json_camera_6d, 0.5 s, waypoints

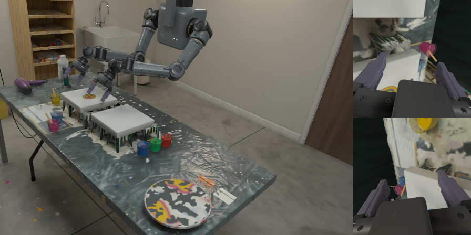R -679 -244 1854, -50 86 -7, 41 31 86, 94. L -468 -127 1674, -54 84 -5, -55 -40 -73, 94. Base. Camera 1628, 11 -89 -45
{"right": {"position": [-0.679, -0.244, 1.854], "rotation": [-0.761, -0.404, 0.508, 0.407, 0.312, 0.858], "gripper": 0.094}, "left": {"position": [-0.468, -0.127, 1.674], "rotation": [0.634, 0.370, -0.679, -0.553, -0.396, -0.733], "gripper": 0.094}, "base": [0.000, 0.000, 0.000]}

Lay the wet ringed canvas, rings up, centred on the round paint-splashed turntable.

{"right": {"position": [-0.669, -0.210, 1.860], "rotation": [-0.830, -0.491, 0.265, 0.174, 0.223, 0.959], "gripper": 0.094}, "left": {"position": [-0.483, -0.106, 1.700], "rotation": [0.468, 0.239, -0.851, -0.684, -0.512, -0.520], "gripper": 0.094}, "base": [0.000, 0.000, 0.000]}
